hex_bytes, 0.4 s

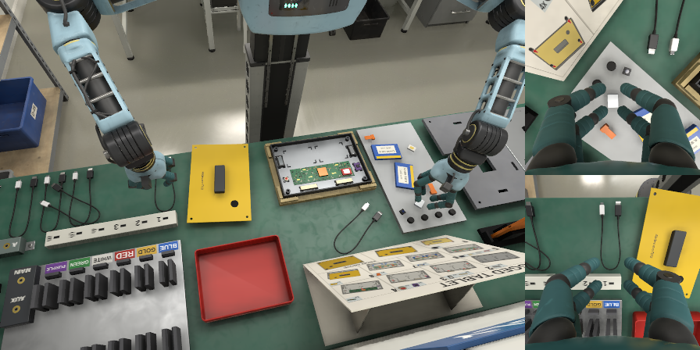R -235 690 397, -6 97 24, 98 0 21, 31, tips 19 -24 131, 19 24 131, -19 24 131, -19 -24 131. L 488 759 390, -16 96 -21, -78 0 63, 18, tips 19 18 129, 19 -16 129, -19 -14 129, -19 15 129. Base. Camera 1631, 4 86 51, 100 -5 0

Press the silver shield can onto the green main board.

800800800800800800B818008008008008008008008008008008008007EE80182F8108007C8C2E80085F82880077983380076083980089483D800800800
